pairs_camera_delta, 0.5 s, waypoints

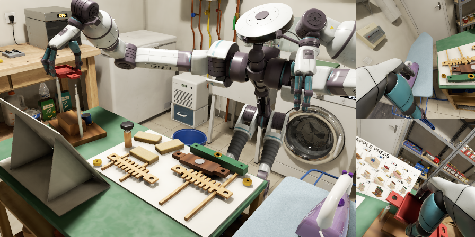R -443 -193 1252, -2 90 44, -77 27 -58, 80, tips 21 9 153, 30 109 155, 6 109 155. L 401 -72 1074, -3 90 44, 18 -43 88, 119, tips 21 14 152, 30 -130 154, 6 -130 154. Camera 684, 3 -90 -44

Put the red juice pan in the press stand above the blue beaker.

R: position x=+2 y=+15 z=+6 rotation rx=+3.3 ry=-0.9 rz=+3.1 grip=-14 thumb thumb_x=+2 thumb_y=+33 thumb_z=-4 index index_x=+0 index_y=-22 index_z=-1 middle middle_x=+0 middle_y=-13 middle_z=-2 | L: position x=+0 y=+0 z=+1 rotation rx=-0.1 ry=+0.7 rz=+0.3
